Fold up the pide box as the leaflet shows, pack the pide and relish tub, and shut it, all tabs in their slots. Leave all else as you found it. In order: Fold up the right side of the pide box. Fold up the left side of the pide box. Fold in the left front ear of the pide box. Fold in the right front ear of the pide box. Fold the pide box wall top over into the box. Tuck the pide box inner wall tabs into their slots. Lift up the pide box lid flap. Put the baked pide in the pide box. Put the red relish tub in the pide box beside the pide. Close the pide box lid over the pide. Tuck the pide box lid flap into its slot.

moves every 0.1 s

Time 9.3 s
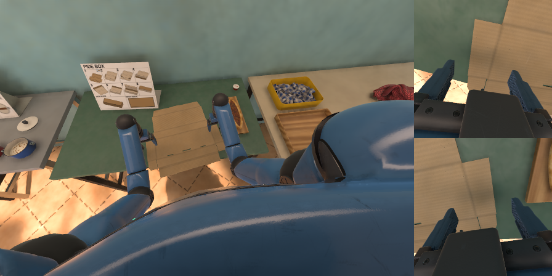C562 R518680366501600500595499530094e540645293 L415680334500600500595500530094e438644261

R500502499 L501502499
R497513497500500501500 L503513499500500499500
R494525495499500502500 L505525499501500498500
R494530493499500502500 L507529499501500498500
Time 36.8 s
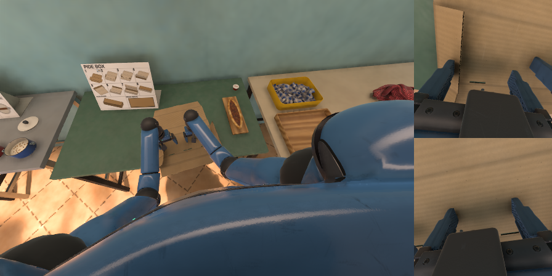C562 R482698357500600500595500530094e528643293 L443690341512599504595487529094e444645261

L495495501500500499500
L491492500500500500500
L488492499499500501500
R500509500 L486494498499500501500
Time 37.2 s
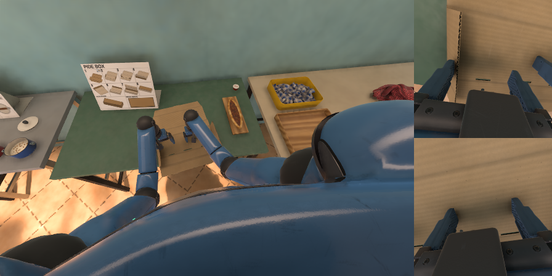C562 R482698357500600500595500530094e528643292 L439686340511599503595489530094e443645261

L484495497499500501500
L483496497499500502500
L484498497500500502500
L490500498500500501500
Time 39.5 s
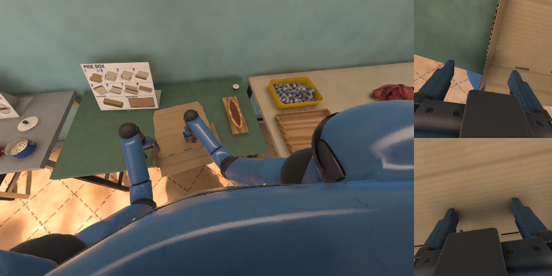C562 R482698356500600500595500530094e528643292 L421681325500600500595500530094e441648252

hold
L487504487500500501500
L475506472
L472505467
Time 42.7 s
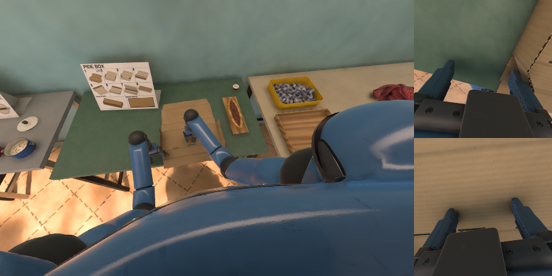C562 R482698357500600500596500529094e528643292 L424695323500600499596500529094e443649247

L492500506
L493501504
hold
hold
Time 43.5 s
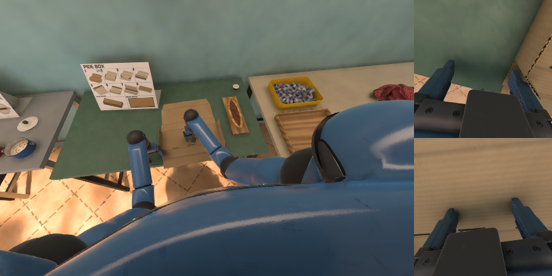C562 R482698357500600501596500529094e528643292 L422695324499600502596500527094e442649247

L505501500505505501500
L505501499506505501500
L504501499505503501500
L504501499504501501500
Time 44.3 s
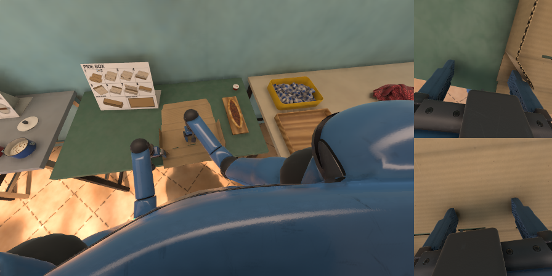C562 R482698357500600501596500529094e528643292 L426696323497599517598500520094e445651236

L505501499504500501500
L505501501505500501500
L505501504507500501500
L504501505507500501500
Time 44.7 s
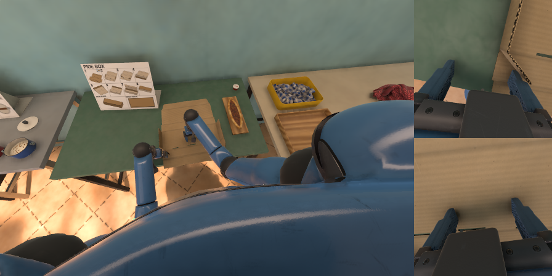C562 R482698357500600501596500529094e528643292 L429696324495597525598500520094e447651231

L503501504
L502501505
L502501506499500500500
L502501505
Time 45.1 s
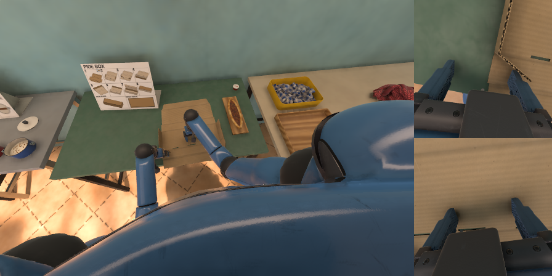C562 R482698357500600501596500529094e528643292 L430696325494596528598500520094e447651231

L502501505499500500500
L501500505498500499500
L500500505496500499500
L500501505495500499500
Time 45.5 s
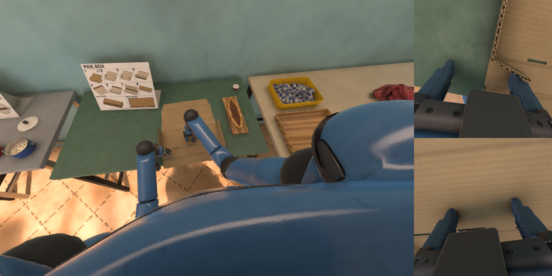C562 R482698357500600501596500529094e528643292 L431696327495597524598500520094e446651235

L500501505495500499500
L500500505495500499500
L500500504496500499500
L500500503
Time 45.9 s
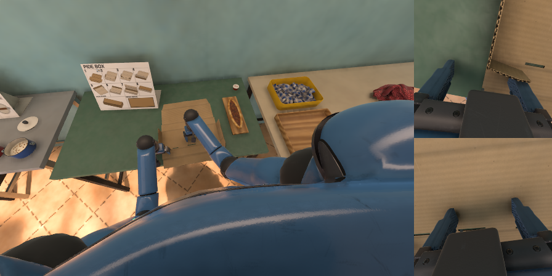C562 R482698357500600501596500529094e528643292 L431696329496598517598500520094e445650241

hold
hold
hold
hold
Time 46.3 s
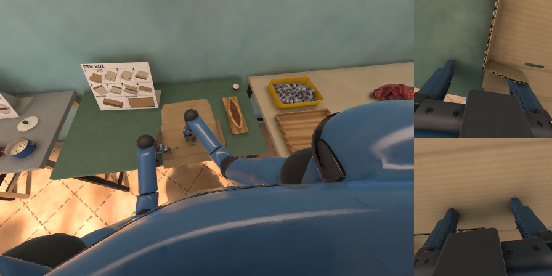C562 R482698357500600501596500529094e528643292 L431696329496598517598500520094e445650241

hold
L499501500
hold
hold
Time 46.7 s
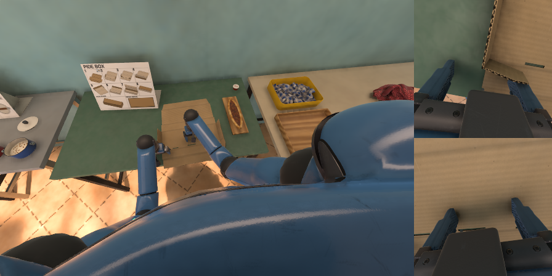C562 R482698357500600501596500529094e528643292 L431696329496598517598500520094e445650241

L499500501
L499500502499500500500
L498501504497500499500
L497501506497500499500
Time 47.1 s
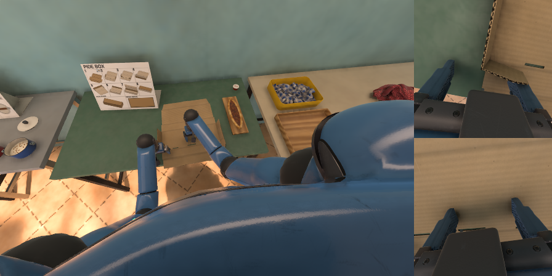C562 R482698357500600501596500529094e528643292 L431696330497599515598500520094e445650243

L497500506497500500500
L497501505497500500500
L497501506497500499500
L497500506497500499500
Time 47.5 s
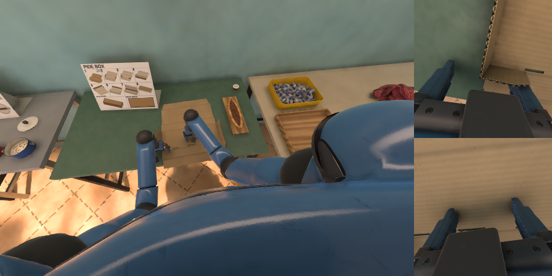C562 R482698357500600501596500529094e528643292 L430696332498599511598500520094e444649248

L497500506497499500500
L497501506497499500500
L498501505497500499500
L497500505498500499500
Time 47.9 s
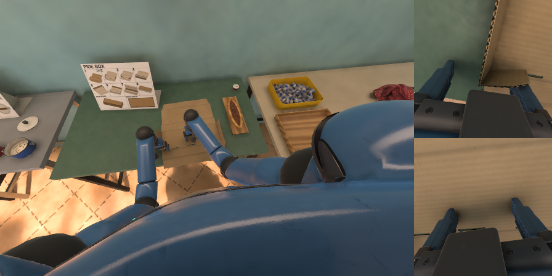C562 R482698357500600501596500529094e528643292 L429696334499600506598500520094e443648252

L497501505498500499500
L497501505497500500500
L496501505497500500500
L496500505497500499500
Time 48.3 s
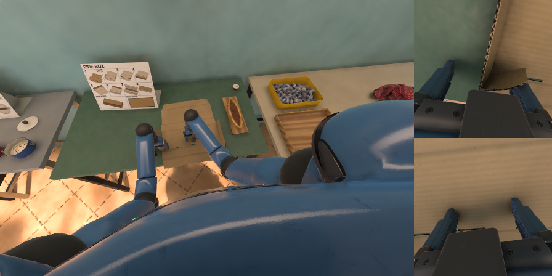C562 R482698357500600501596500529094e528643292 L428696336499600502598500520094e442646256

L496500505497500499500
L496500505
L495500504
L495501504
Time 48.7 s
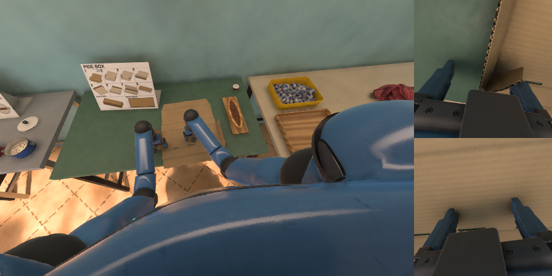C562 R482698357500600501596500529094e528643292 L426696338500600500598500520094e441645260

L495501504
L494501503
L494500503
L496500502
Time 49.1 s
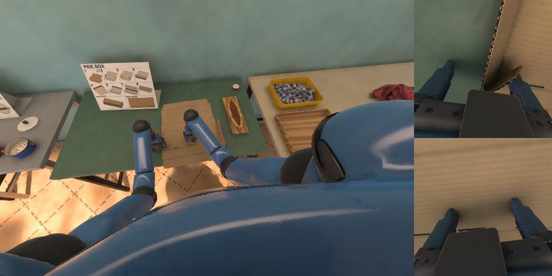C562 R482698357500600501596500529094e528643292 L424696339500600500598500520094e440645261

hold
hold
L510500498
L522500494
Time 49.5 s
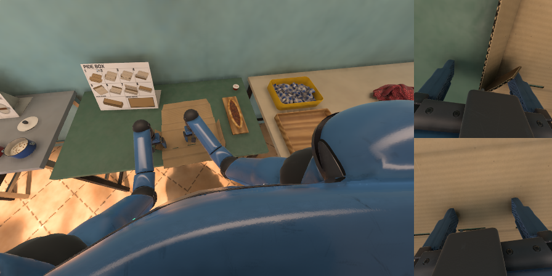C562 R482698357500600500596500529094e528643292 L425696338500600500598500520094e441645261

L527500492
L526501493
L521500497
L515500502499500500500
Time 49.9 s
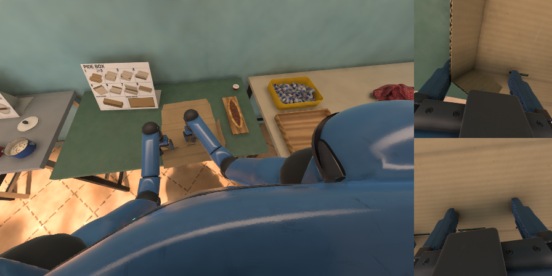C562 R482698357500600501596500529094e528643292 L436695336500600500598500520094e444646257

L508500509496500500500
L502500515493500500500
L500498519492500500500
L500497521492500500500
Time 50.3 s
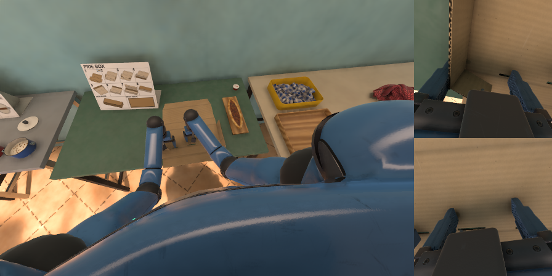C562 R482698357500600500596500529094e528643292 L439695341499600491598503520094e445643267

L500497522491500500500
L500499522491500500500
L500500521491500500500
L501500520491500501500
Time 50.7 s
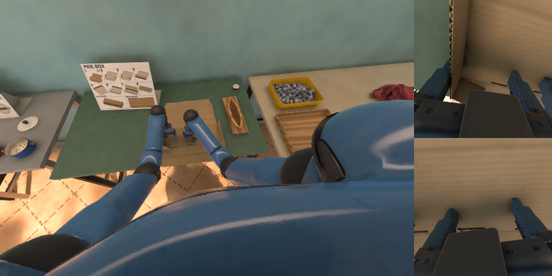C562 R482698357500600500596500529094e528643292 L439694350499597477598506520094e444632284

L501501518492499501500
L501502514494499501500
L501502509497500500500
hold
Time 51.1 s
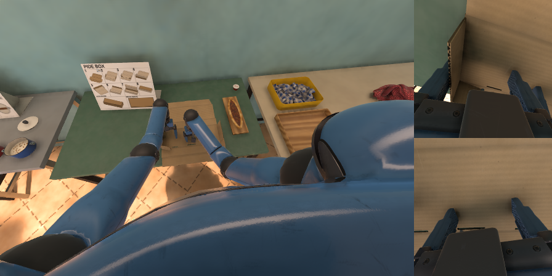C562 R482698357500600500596500529094e529643292 L439695355498595468597509521094e444620297

hold
hold
L500500504500505500500
L498501507500508500500
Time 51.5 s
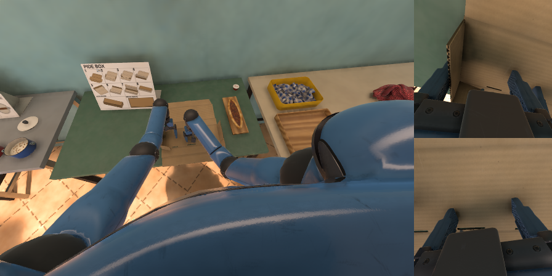C562 R482698357500600501596500529094e529643292 L439695356498595468598508518094e444619298

L498502508
L499502506500502501500
L501503504
L502503503
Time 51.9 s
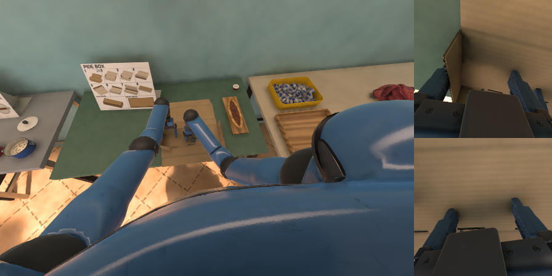C562 R482698357500600500596500529094e528643292 L438696358495595468599509513094e444615301

hold
hold
L502502501
L502505501
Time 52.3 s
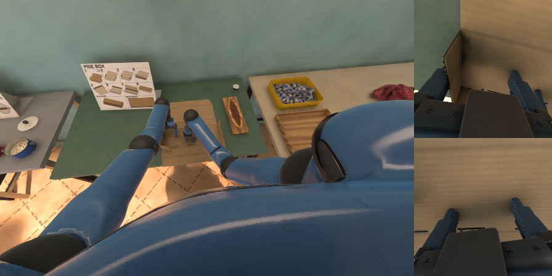C562 R482698357500600501596500529094e528643292 L439696359495595468599510513094e445614302

L502508501
L502510501
L502511501
R501510497 L502512500
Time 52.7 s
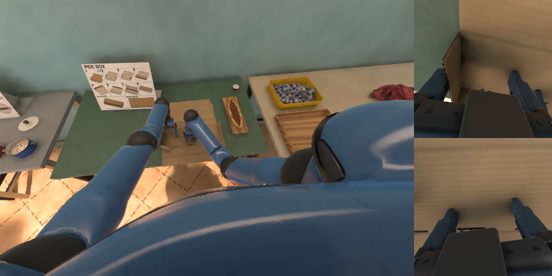C561 R482698358500600501596500529094e528643293 L438696360496595468599508512093e444611305

R501511497 L502512500
L502512500
R501512497 L502512500
L502513500
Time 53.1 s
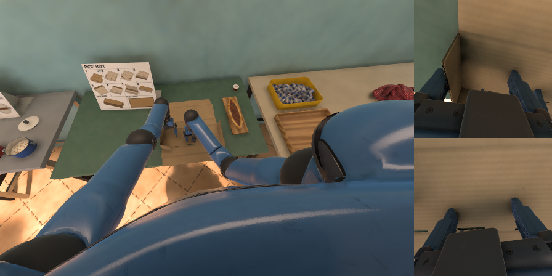C561 R482698358500600502596500529094e528643294 L439696360497595468599507512093e444610306

hold
hold
hold
L500513497500499502500
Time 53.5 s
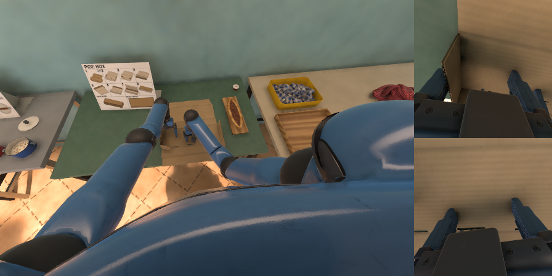C561 R482698358500600502596500529094e528643294 L438697360498595468599506512093e443609307

L499512495500499501500
hold
L500512495
R502511497
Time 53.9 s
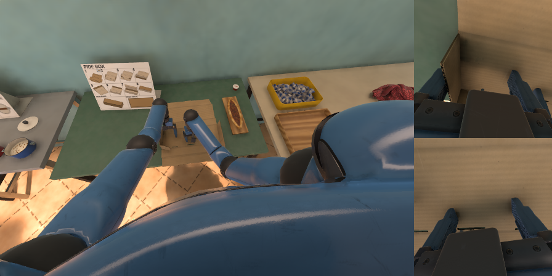C562 R482698358500600501596500529094e528643293 L438697359500595470599504512093e443614303

L500513495
L500513495498499503500
hold
hold
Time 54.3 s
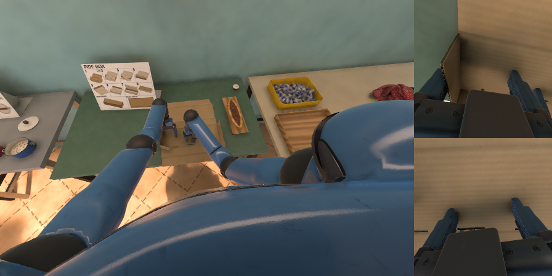C562 R482698358500600501596500529094e528643293 L438697359501595470599503513093e443614303

R500498499499500499500
R501486500500500500500 L499514495
R508480503502501501500
R519483501502503500500
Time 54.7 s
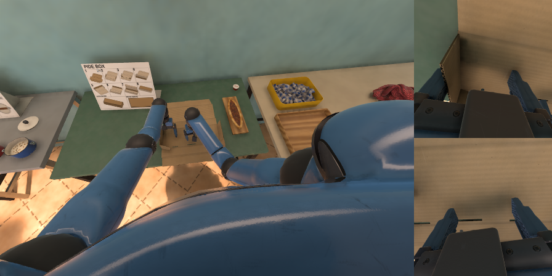C562 R485692357499600503596500527094e530644292 L438697360501595470599503512094e443613303

R524485501502504500500
R525486500502504500500
R526487499502503500500
R527488498502503500500
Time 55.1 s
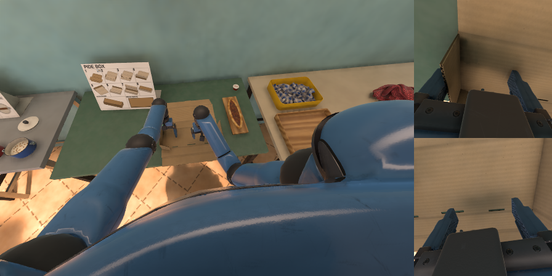C562 R496685356499600507598500522094e535647287 L438697359501595470599503512094e442613303

R528492496501503500500
R528496494502503500500
R528498493502503500500
R528498493502503500500
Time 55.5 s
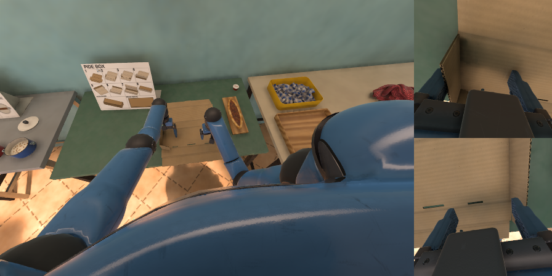C562 R509682352498599510598500517094e542649279 L438697359501595470599503512094e442613303

R528499494503503500500
R527500495503503500500
R516501498
hold
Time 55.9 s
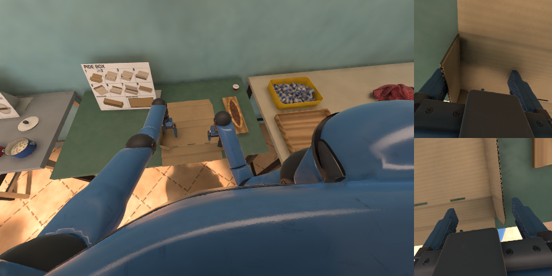C562 R518681349498599514599500514094e546650272 L438697360501595470599503512094e442613303

R500502503
hold
R500502501
R501502492499500504500
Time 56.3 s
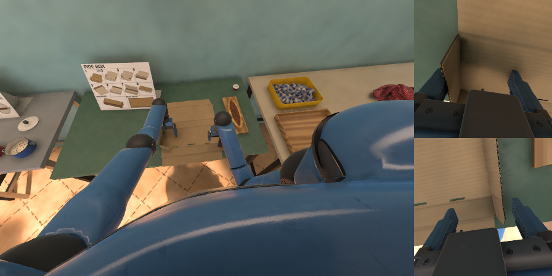C562 R519681348498599514599500514094e546651272 L438697359501595469599503512094e442613303

R503503484498500508500
R506504481498500509500
R506505482499500509500
R503507487499501509500
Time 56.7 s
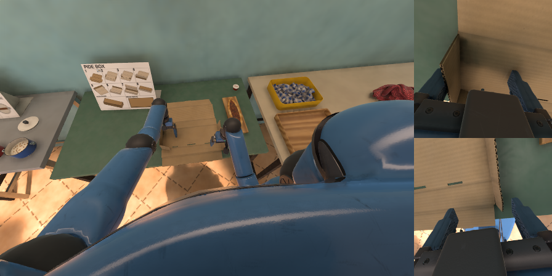C562 R521683339484598512598515514094e550651262 L438697359501595470599503512094e442613303

R500508493499501510500
R499509496499500510500
R499510496500500510500
R498511498500500509500
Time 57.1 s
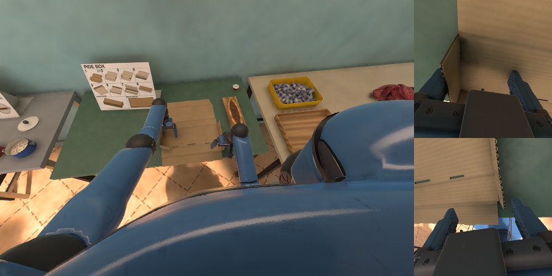C562 R521686336469594512595530513094e551650254 L438697359501595470599503512094e442613303

R496511499499500509500
R494511499499501509500
R494511499500501508500
R494507500500500505500
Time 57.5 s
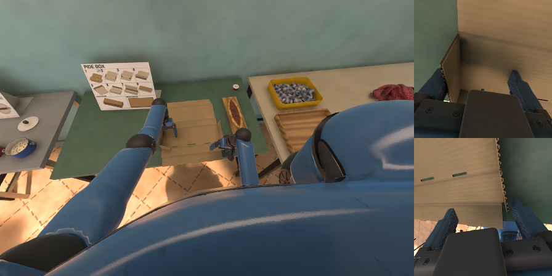C562 R519691335457590512590542512094e551650251 L438697359501595470599503512094e442613303

R494504501
hold
hold
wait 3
R499502504
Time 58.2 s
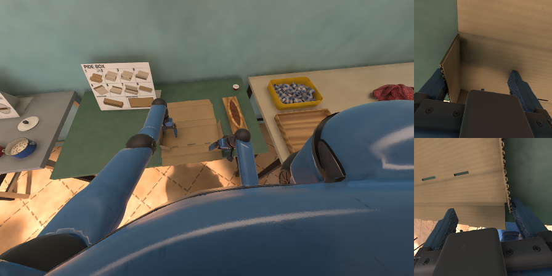C562 R518691335457589511590542513094e551650250 L438697359501595470599503512094e442613303

R499502505
hold
hold
hold
R498501502
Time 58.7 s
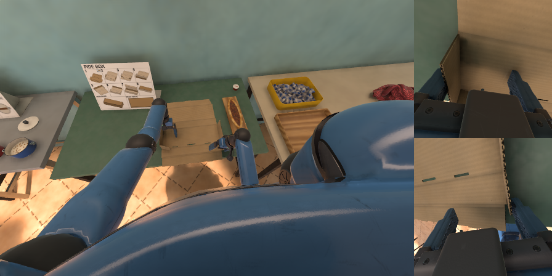C562 R517691335457589511590542513094e551650251 L438697359501595470599503512094e442613303

R496501502
R494501501
R494502501
R494502502
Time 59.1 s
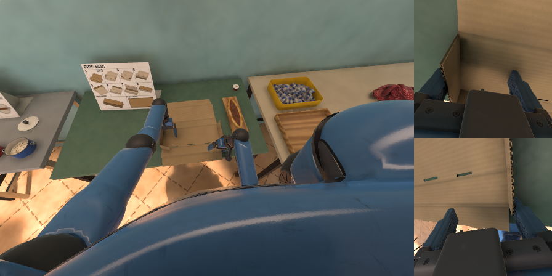C562 R515691335457589511590542513094e551650251 L438697359501595470599503512094e442613303

R494501502
R494501502500500500500
R494502503501500499500
R494502503
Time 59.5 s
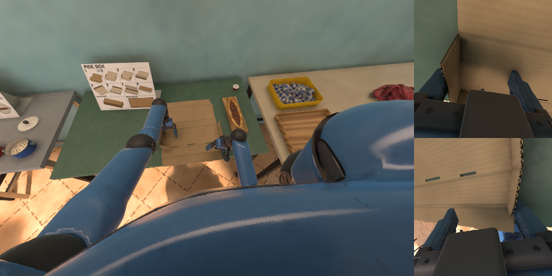C562 R513691335458590512590541513094e552650251 L438697359501595470599503512094e442613303

R494501503
R494502504500501500500
R494502504501501499500
R495502505501500498500
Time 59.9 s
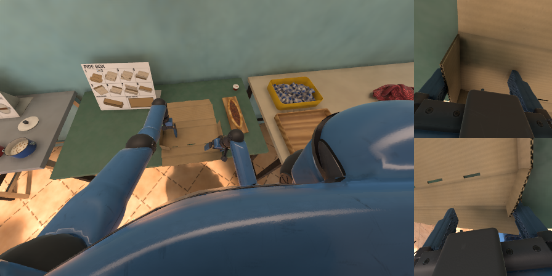C562 R511691336459590514591540512094e552650251 L438697359501595470599503512094e442613303

R494502505
R494502505501500498500
R495502505
R495501505500500498500
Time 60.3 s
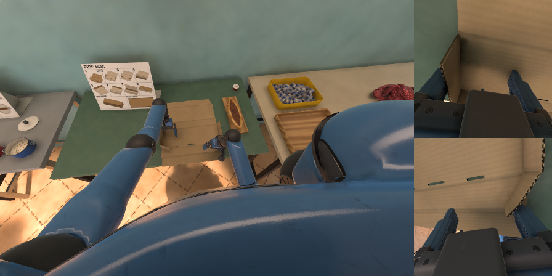C562 R509692337461591515592537513094e553650253 L438697359501595470599503512094e442613303

R495502505500500498500
R495502505500500498500
R495502506500500498500
R495502506500500497500
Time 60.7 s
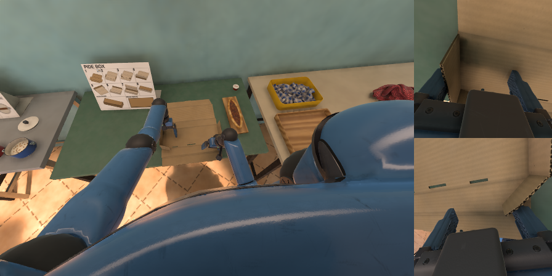C562 R507692338465592516593534513094e553650255 L438697359501595470599503512094e442613303

R495502506500500497500
R495502506500500498500
R495502506500500498500
R496502506500500497500
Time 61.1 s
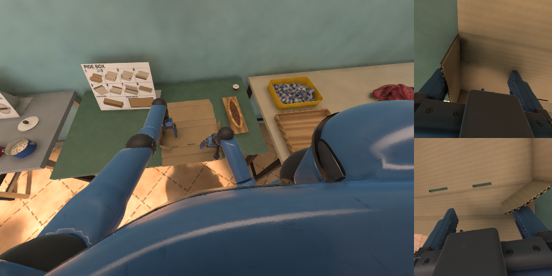C562 R505692340468593516595530513094e552651257 L438697359501595470599503512094e442613303

R497503506501499497500
R497503506501499497500
R497503506500500496500
R497503506500500496500
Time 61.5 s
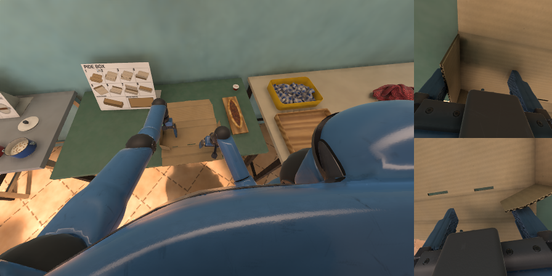C562 R504693341474595517596524514094e551651260 L438697360501595470599503512094e442613303

R497503506500500497500
R497503506500500498500
hold
hold
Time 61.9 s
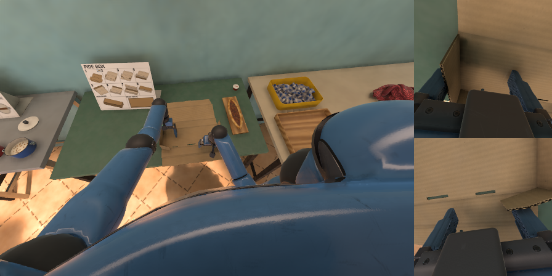C562 R503693343477596518597521513094e550651262 L438697359501595470599503512094e442613303

hold
R499502503499500498500
R498503505497499497500
R497503507497499497500
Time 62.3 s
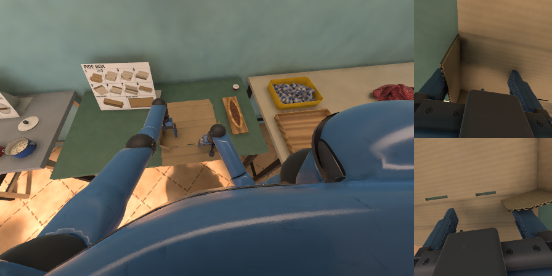C562 R502694343480597515597518514094e549651264 L438697360501595470599503512094e442613303

R497502507497500496500
R497502506497499496500
R496502506497499496500
R497502506497499496500
